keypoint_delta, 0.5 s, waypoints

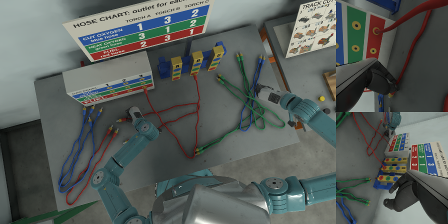R 411 1020 302, 14 77 63, -98 0 21, 10, tips 15 29 124, 15 65 125, 7 44 74. L -195 1259 210, -54 84 -9, 23 4 -97, 0, tips 14 -36 125, 16 -53 126, 6 -44 72. Base. Camera 1274, 0 98 19, 100 0 0

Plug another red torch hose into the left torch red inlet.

R499500500497501502505501500t500500500i500500500m500500500 L501498499499499495497499504t505466483i507534481m500500495 B500501500
